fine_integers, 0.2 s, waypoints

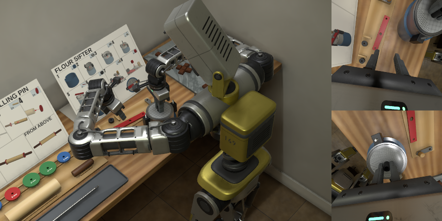R 353 17 139, 0 0 -100, 96 -29 0, 18. L 451 151 136, 0 -34 -94, -100 0 0, 42. Base. Camera -673 900 1475, 53 -47 -71, -71 -71 -6
35260,1684,13934,25191,18763,-59,1777,45135,15062,13605,20305,-20315,3603,4200,0,0,0

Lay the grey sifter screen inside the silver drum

35254,1703,12861,25106,18848,-53,0,45101,15062,13681,20405,-20240,3631,4200,0,0,-7
